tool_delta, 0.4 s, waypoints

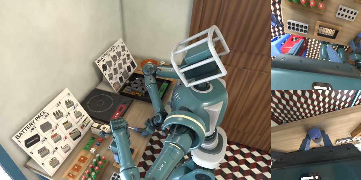R 14 1039 840, -49 85 22, -41 0 -91, 39. L -103 886 587, 0 100 1, 40 -1 91, 80. Base. Camera 1856, -3 64 77, 100 4 0

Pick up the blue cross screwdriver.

R500500499500499500462
